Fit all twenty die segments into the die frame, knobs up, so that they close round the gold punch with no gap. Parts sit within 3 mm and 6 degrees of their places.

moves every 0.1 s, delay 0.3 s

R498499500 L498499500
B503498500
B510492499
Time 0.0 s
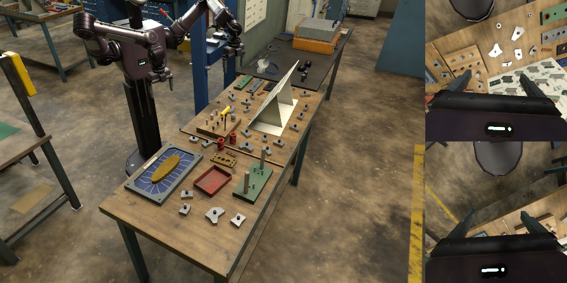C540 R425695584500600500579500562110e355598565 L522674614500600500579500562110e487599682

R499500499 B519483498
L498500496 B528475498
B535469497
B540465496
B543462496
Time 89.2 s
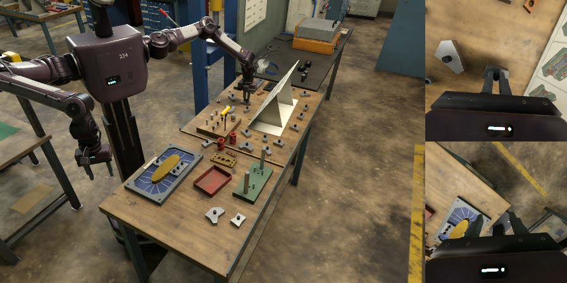C540 R393692427500600500403501474059e325597444 L545738635500600500594500466012e483623630

L483461486500515500500
L475476479499517500500
L471488476499518500500
L471494476500519500500
L470495476500519501500
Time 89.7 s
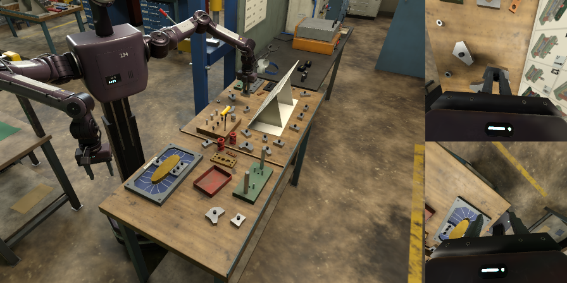C540 R393691427501600500403501474059e325597444 L540720631500600501585500448012e473615638

L470493475499518501500e487495507
L470493474499518500500
L470494475500518500500
L470494475500518500500
L471494474500519500500
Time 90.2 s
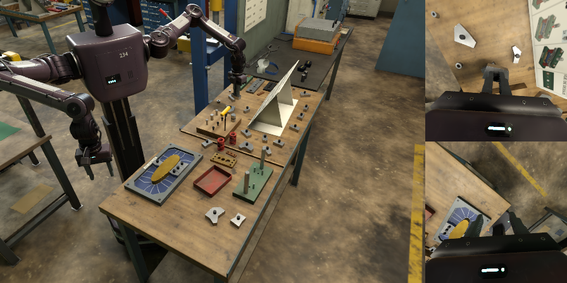C540 R394691427500600500403500474059e325597444 L525717617500600500561500421012e464610643

L472494473500519500500e496498501
L473496472499518500500
L475497470499518500500
L476498469500518500500
L477499469500518501500
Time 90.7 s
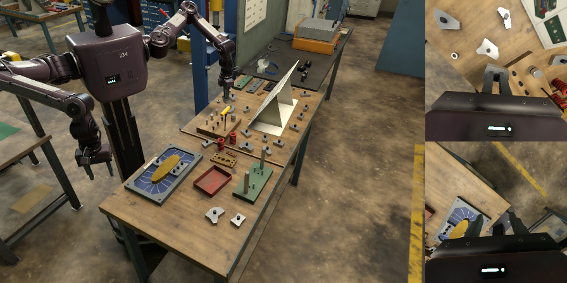C540 R393692427500600500403500474059e325597444 L509714602500600500529500404012e460608644

L478500469500519501500e515508494
L479499468500519500500
L479497467499518500500
L479497467499518500500
L478498466500518500500
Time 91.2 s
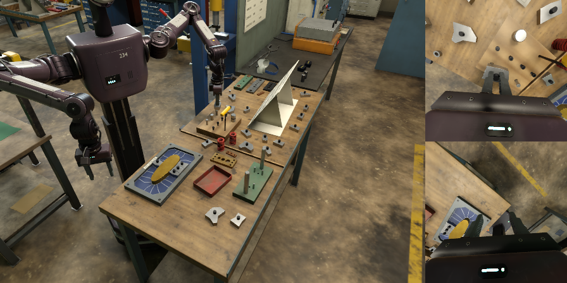C540 R394692427500600500403500474059e325597444 L497715584500600500494500400012e467610641

L478497466500518500500
L478497466500519500500
L478498466500519500500
L478499467499518500500
L478498467499518500500
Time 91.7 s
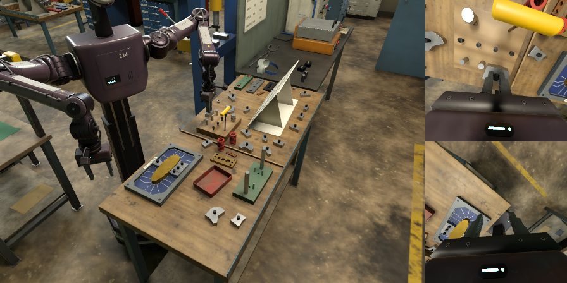C540 R394692427500600500403500474059e325597444 L486714565500600500459500409012e481617631

L479497468500518500500
L481498469500518500500
L482500469500517500500e521517457
L483501468500517500500e519508453
L485501466499518499500e516502450
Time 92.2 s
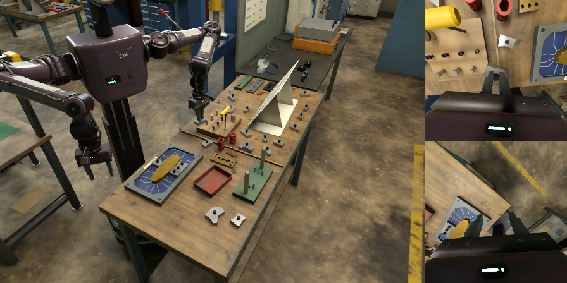C540 R393692427500600500403500474059e325597444 L475713546500600500430500429012e495630613

L486502466499518500500e513499450
Re503500500 L488502465500518500500e509496450
L489503465500519500500e505492451
L490506465499519500500e502488452
Re503500498 L493508465499518500500e498488454
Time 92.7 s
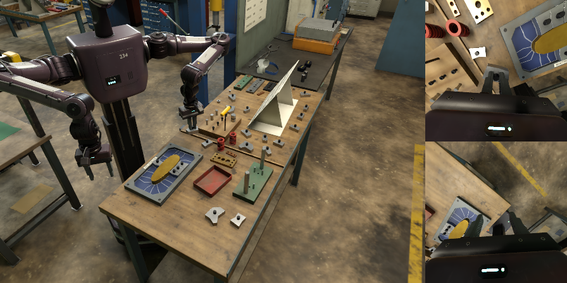C540 R393692427500600500403500474059e324598444 L467715528500600500410500457012e504632586

L493507464499518500500e495486455
L493509464499518500500e492487455
L494511466500518500500
L495512475500516500500
L496515486499513500500
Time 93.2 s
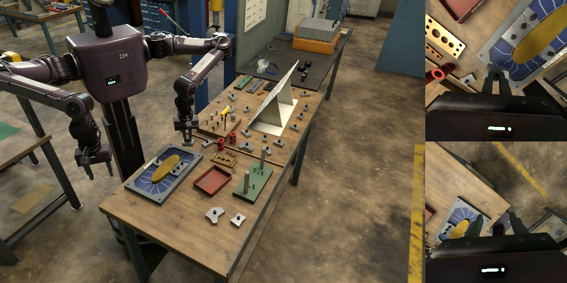C540 R393691427501600500403501474059e325596444 L463720507500600500400500492012e502624561

L498514494499509500500
L499511500500505500500
L499505501
L499501501499501500500
L499499501
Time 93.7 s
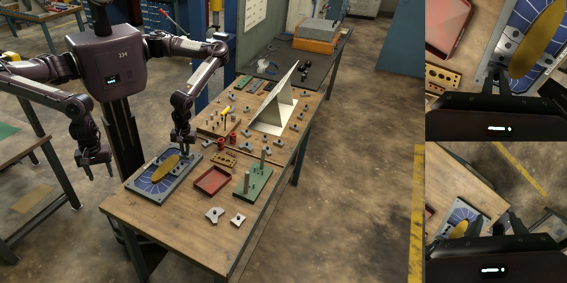C540 R393692427501600500403501474059e325596444 L461728497500600500401500517012e499628551

hold
L500498501
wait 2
L500498502
hold
L500498501
hold
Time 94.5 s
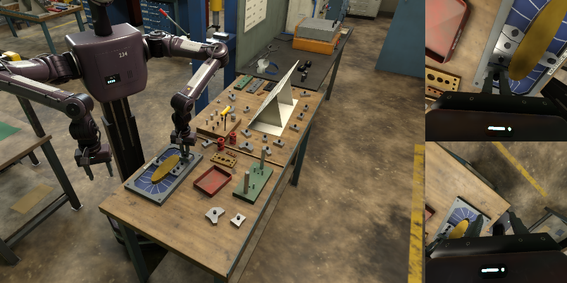C540 R393692427501600500403501474059e325596444 L461729497500600499402500518012e499628552

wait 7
L499499501
L499500501
L499501500
L499502500
L499503501
L499502501
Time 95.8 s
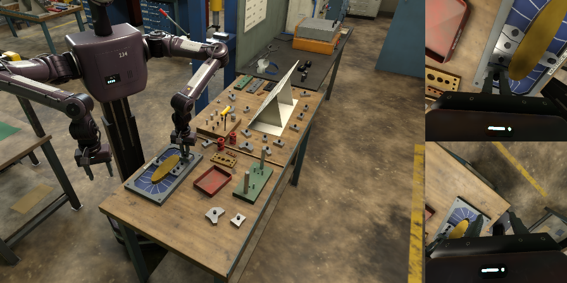C540 R393692427501600500403501474059e325596444 L461729497500600499402500518012e499628551

L498501501
L498501501
L498501501
L498501500501499500500
L498502500
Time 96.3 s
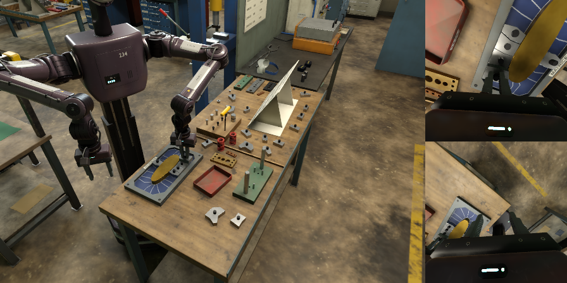C540 R393692427501600500403501474059e325596444 L461731496500600499402500518012e499629551

L498503501500500500500
L498504502
L498503502
L499503501
L499502501
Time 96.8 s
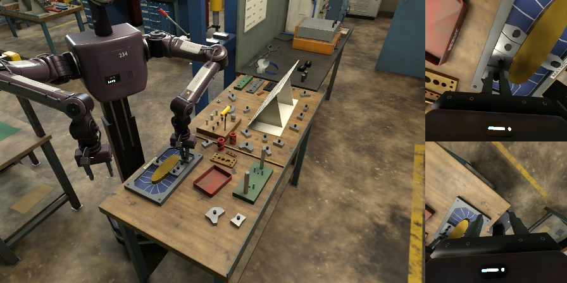C540 R393692427501600500403501474059e325596444 L461733496501600500402501518012e498630549

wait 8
L499499501
hold
L499500501
hold
hold
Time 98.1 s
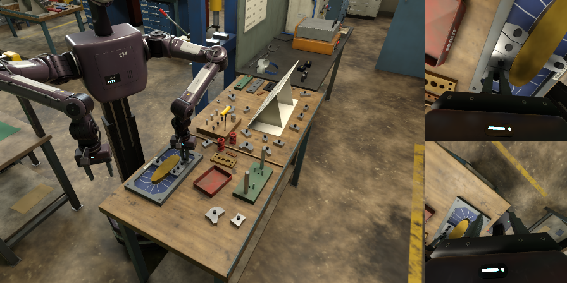C540 R393692427501600500403501474059e325596444 L461735496500600500402500518012e498631549

L499499501
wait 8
L499500501500500500515
L499500501500500500507
hold
hold
hold
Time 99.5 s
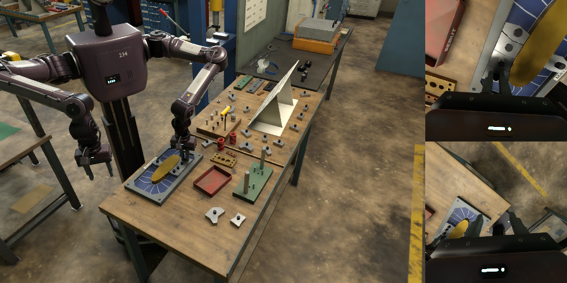C540 R393692427501600500403501474059e325596444 L461736496500600500402500518012e498631549

hold
L501494501
L501484501
L503474507499499500500
L504467517500498500500
L507468529500495500500
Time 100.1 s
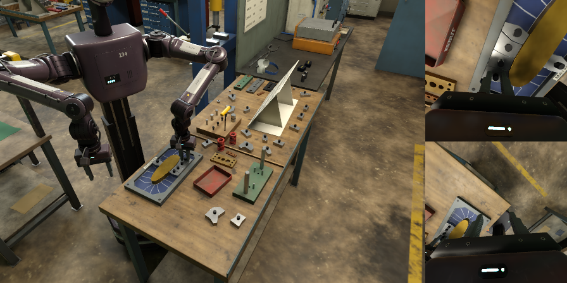C540 R393692427501600500403501474059e325596444 L461734496500600500402500518019e499630550

L509477541500493500500
L511484548500491500500
L512488549500491500500
L514490549501491500505
L515491550501491500500
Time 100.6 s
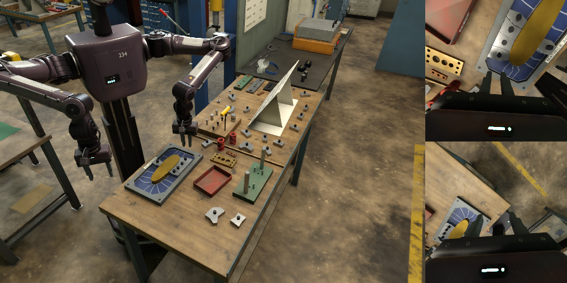C540 R393692427501600500403501474059e325596444 L464719511500600499400500509019e504624570

L517492550500491500500
L519494547500491500500
L521497546501491500500
L522498545501491500500
L523499545500491500504
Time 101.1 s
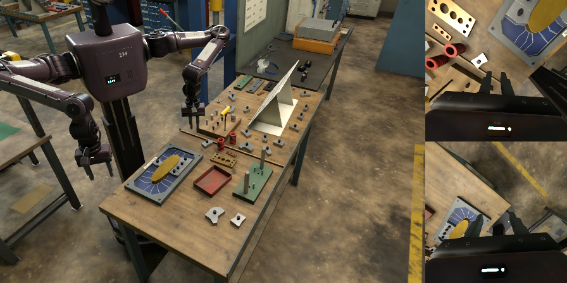C540 R393692427501600500403501474059e325596444 L473714538500600499400500491024e498625607

L524500545500491500500
L524500546501491500500e462494538
Re503500500 L524499547501492500500e464483530
L524499547500491500504e468475523
Re501504501 L524500546500491500500e472474516
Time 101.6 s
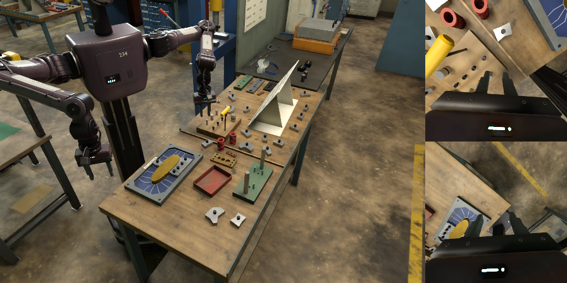C540 R393692427501600500403501474059e325595443 L486714563500600499403500474028e477626636

L526501543500491499500e479474509
L525503544501492499500
L528502542500491499500
L529503543500491500500e494498504
L530505543500491500500
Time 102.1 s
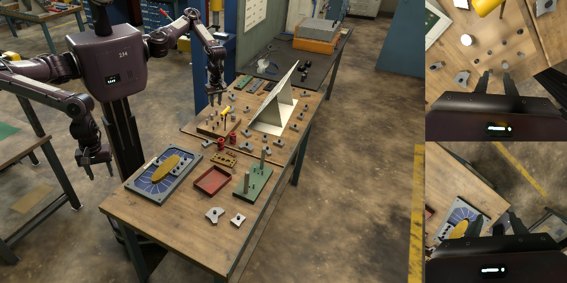C540 R393692427501600500403501474059e325597444 L500714588500600500409500458032e461614644

L531507541500491499500
L524517533501493500500e509505496
L513532519500496500500
L504540509
L501535504
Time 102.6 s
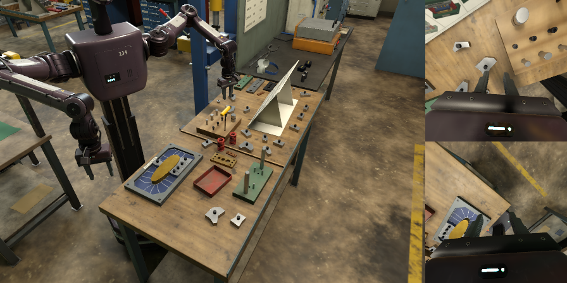C540 R393692427500600500403500474059e325596444 L517718612500600500417500444032e462613644

L499526501501500499500
L497517500e507507496
L497509500
hold
hold
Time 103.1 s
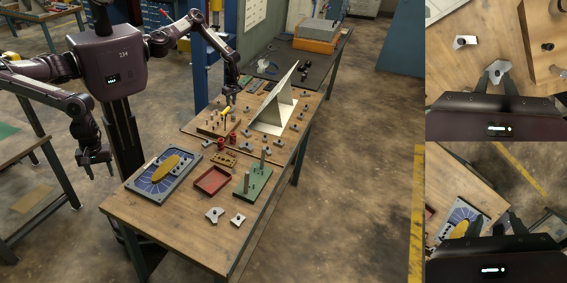C540 R394692427500600500403501474059e325596444 L519736616499600500419500442032e469618641

hold
hold
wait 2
L498499499
hold
L498499500
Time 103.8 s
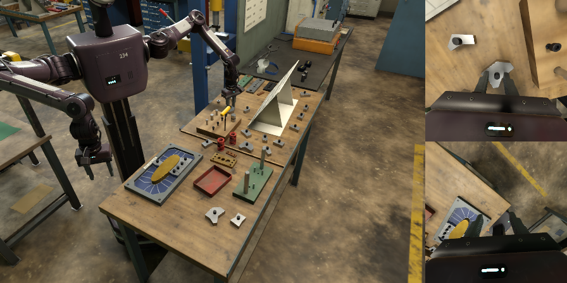C540 R394692427500600500403501474059e325597444 L519738616500600500419500442032e469618641

hold
hold
L498501500
L497501500500500500468
hold
hold
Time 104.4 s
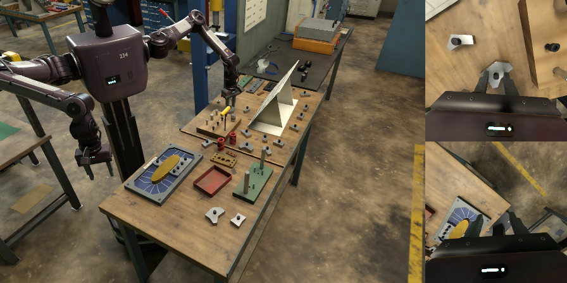C540 R393692427500600500403501474059e325597444 L519738615500600500419500442032e469618641

hold
hold
L499500500
hold
hold
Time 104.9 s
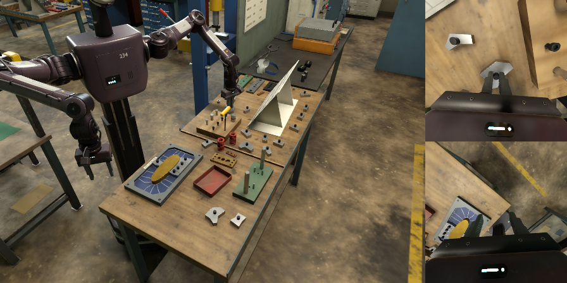C540 R393691427500600500403501474059e325597444 L518738615500600500419500442012e469618641

L499490501500499500500
L499479501500498500500
L498464499500498499500
L495453494499497499500e480491510
L487456486500493500500
L480468476500490500500
L475482468500488500500
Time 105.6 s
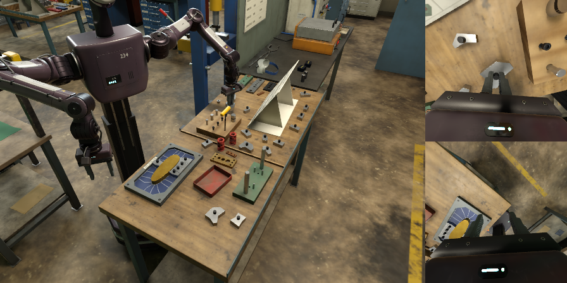C540 R394691427500600500403500474059e325596444 L518727615500600500420500440012e462614644

L472492462499487500500e499506501
L471496460500487500500
L471497459500487500500
L471495458499487500500e516509493
L471493458499487501500
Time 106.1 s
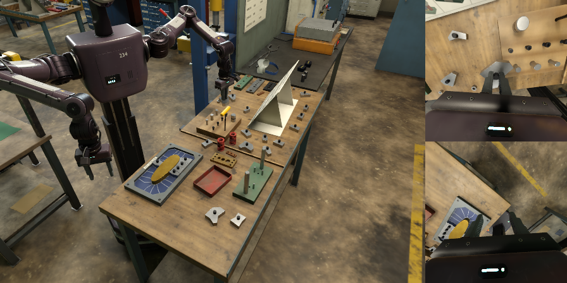C540 R394692427500600500403500474059e325597444 L506716599500600500435500424012e459615646

L472494458500486500500
L473497457500486500500e534505478
L474498456499487500500
L473499456500487501500
L474497455500486500500
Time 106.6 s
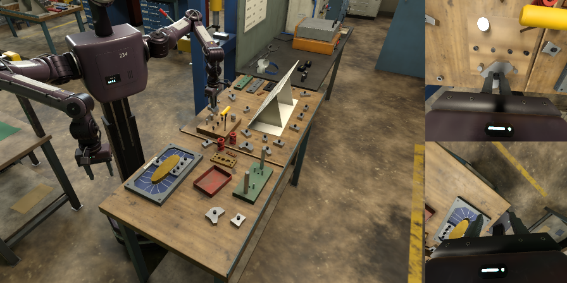C540 R393692427500600500403500474059e325597444 L492714575500600500457500410012e472618639

L473496454500487500500
L474498455499487500500
L475500456499486500500
L477501457500486501500e526515439
L478502454500486501500e522507434
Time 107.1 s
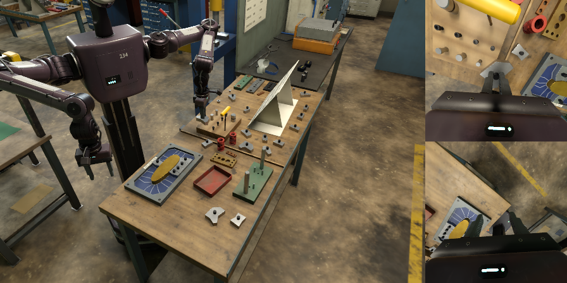C540 R394692427500600500403500474059e325597444 L478714550500600500480500402012e494628616

Re503499499 L480504452500487500500e515499431
L482506451500487500500e508493432
L484510452499486500500e502488435
Re503502499 L487513456499487500500e497487441
L492515469500489500500e494492457
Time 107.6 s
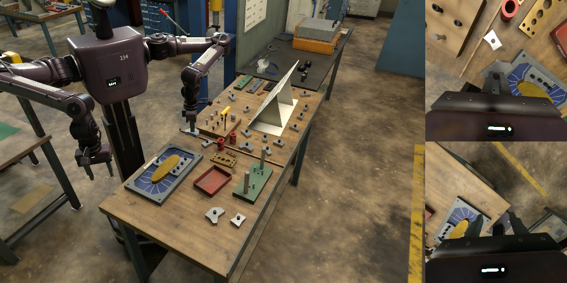C540 R394691427501600500403501474059e325596444 L466716523499600500506500400012e504630581

L495518482499491500500
L497517494499494500500
L499510500499497500500
L500504502500499500500
hold
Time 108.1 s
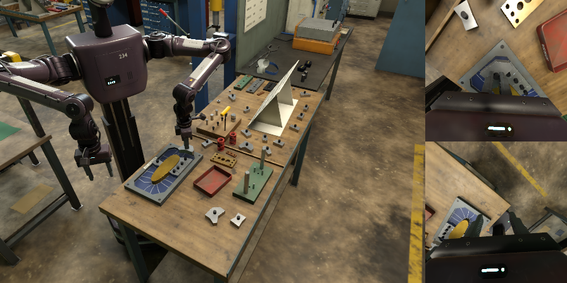C540 R393692427501600500403501474059e324597444 L462726505499600500527500404012e502629561

hold
hold
hold
hold
hold
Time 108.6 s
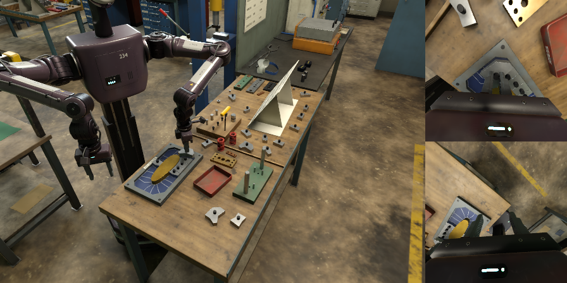C540 R393692427501600500403501474059e324597444 L462728505499600500529500404012e502630561

hold
L499498501500499500500
L500499502
L501500503
L501502503
L500503502
L499503502
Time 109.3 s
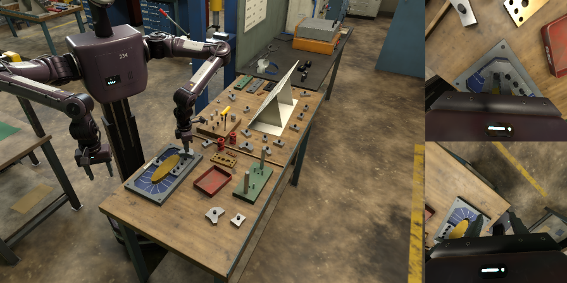C540 R393692427501600500403501474059e324597444 L462728506499600500529500404012e502630561

L499503502
L498502501
L497500500
L498500500
L499500500
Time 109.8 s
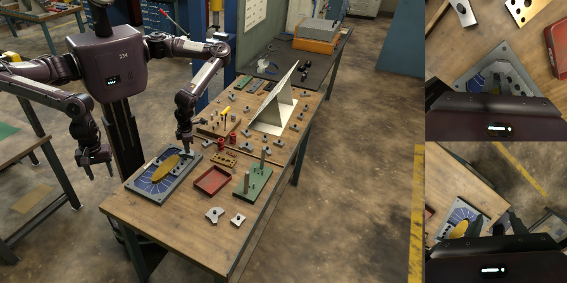C540 R393692427501600500403501474059e324597444 L462731506499600500529500404012e502631561

L500501500
L500502500
L500503501
L500503501
L500502501
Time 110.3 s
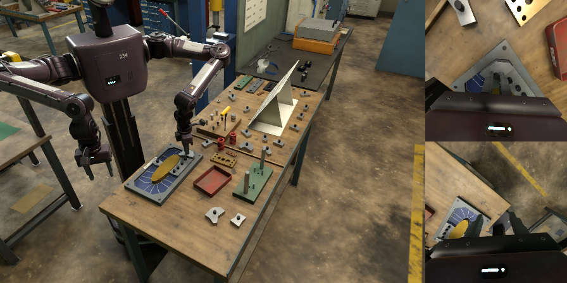C540 R393692427501600500403501474059e324597444 L462732506499600500529500404012e502632560

L500502501
Le499498496
hold
R499499501
hold
